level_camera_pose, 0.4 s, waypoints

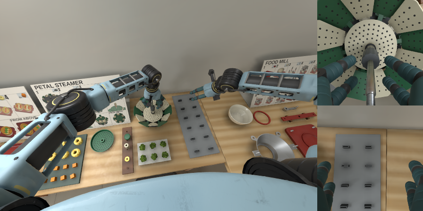R 247 531 414, -8 91 42, 98 0 19, 112, tips 18 -66 131, 19 65 131, -19 65 132, -19 -65 131. L -31 586 386, 0 100 0, -98 0 18, 41, tips 19 28 130, 19 -28 131, -19 -27 131, -19 28 131. Base. Head -9 57. Camera 705, 0 84 54, 100 0 0
R562633353492591542598500519112t500500500i500500500m500500500r500500500 L492647346500600500402500518041t500500500i500500500m500500500r500500500 B500500500 E500500

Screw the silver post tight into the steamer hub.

Ri500501500 L490647346500600500404500472040m500501500
